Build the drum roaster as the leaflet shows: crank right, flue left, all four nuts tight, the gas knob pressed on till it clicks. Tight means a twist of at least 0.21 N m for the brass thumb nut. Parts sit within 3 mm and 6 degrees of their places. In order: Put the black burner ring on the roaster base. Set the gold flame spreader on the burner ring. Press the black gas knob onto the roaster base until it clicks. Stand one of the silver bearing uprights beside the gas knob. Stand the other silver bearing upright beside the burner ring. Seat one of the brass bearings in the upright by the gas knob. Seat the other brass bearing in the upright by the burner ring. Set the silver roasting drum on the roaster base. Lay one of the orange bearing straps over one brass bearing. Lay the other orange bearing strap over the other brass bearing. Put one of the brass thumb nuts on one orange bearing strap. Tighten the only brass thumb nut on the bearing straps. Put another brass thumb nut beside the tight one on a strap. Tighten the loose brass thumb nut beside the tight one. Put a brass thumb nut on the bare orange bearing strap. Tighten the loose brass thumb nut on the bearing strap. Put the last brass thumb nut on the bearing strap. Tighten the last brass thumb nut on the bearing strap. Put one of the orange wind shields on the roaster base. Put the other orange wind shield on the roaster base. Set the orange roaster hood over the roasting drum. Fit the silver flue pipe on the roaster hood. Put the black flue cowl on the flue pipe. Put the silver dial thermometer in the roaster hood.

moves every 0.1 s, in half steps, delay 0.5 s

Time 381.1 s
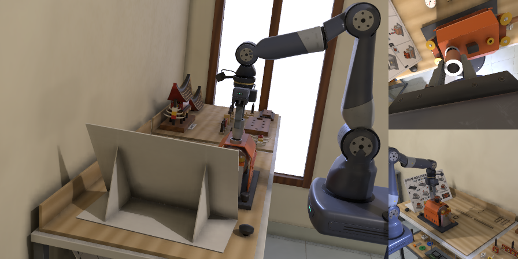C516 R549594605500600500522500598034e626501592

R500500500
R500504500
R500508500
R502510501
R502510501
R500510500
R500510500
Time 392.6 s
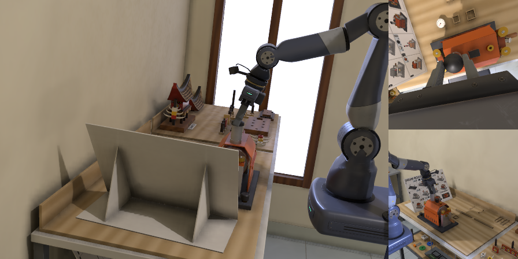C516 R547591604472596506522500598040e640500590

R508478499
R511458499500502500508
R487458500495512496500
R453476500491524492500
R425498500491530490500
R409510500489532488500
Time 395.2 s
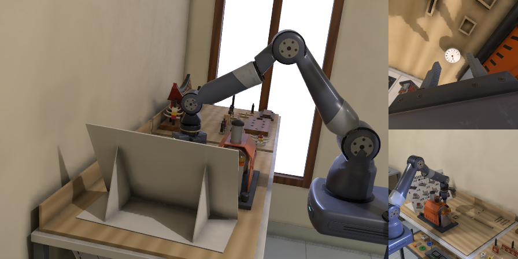C516 R511638603500600499582500557058e577527597

R504498501
R504496501
hold
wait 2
R498518499
R496536499499500502500
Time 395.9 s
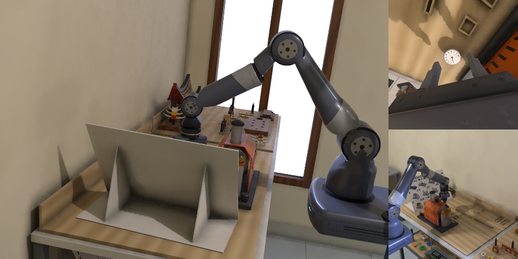C516 R511638603500600500582500557058e577526597

R496540499
R498532499
R501520498
hold
hold
R502498501500500503471
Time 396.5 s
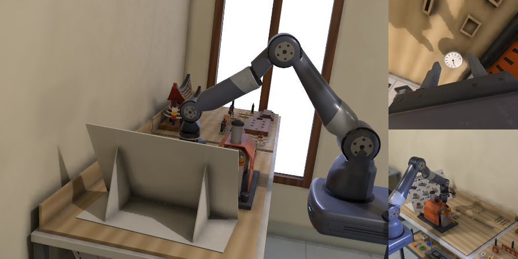C516 R510644603499600499582501557058e574530597

hold
R502498501500500500500
hold
R503498500
hold
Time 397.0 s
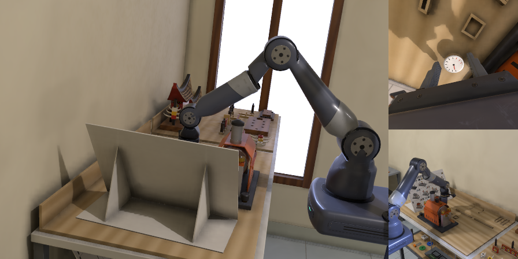C516 R510647603499600499582502557054e573531597

hold
hold
R503476500
R503452500
R504426501
R503410503
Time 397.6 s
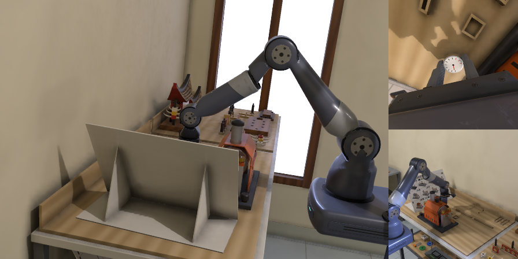C516 R510647603499600499582502557038e573531597

R502398501
R500396500
R505394504
R515396510
R537408521
R560424534
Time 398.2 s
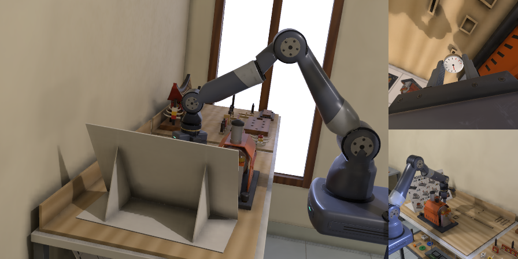C516 R511630603498600499582502557038e582522596

R578448547501500498500
R590470554
R597484555
R597490552
R594492552
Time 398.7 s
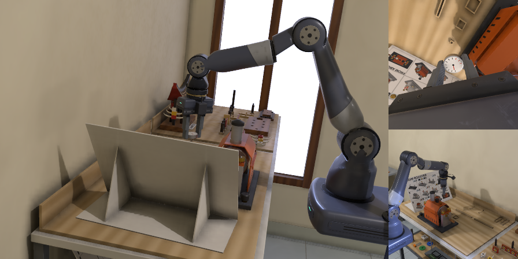C516 R516603606498600499582502557038e597512596

R588494550500500497500
R569508539
R542520527501500498500
R520516514
hold
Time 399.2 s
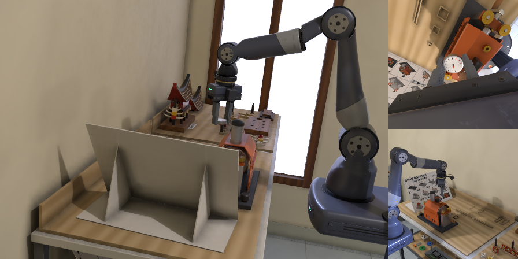C516 R541596620498600499582502557038e617504597

hold
hold
hold
hold
R499502502
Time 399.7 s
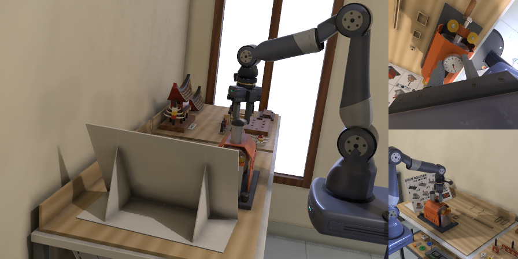C516 R554599628500600500582500557038e623502597

hold
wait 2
R501498498499500502500
R500500497498500506500
R498502496498500506500
R500504497
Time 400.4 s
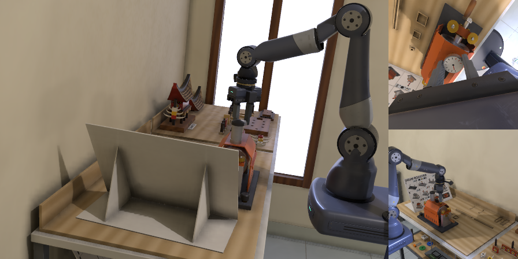C516 R553599628500600500582500557038e623502598

R500504500
R500508500
R500510500
R500510500
R500510500
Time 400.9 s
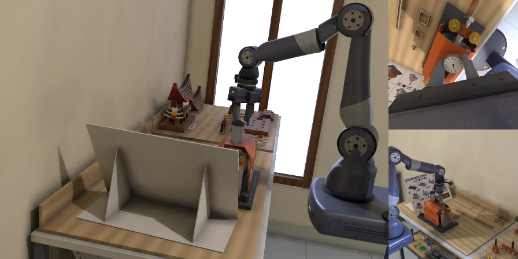C516 R553599627497600498582504557038e623502597

R500512500
R501512498
R501510498
R500508500
R500504500
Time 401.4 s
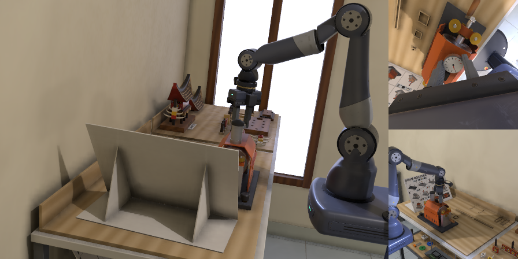C516 R553602627497600499582503557038e622502598

hold
hold
R501500498500500500514
R501500498500500500509
hold
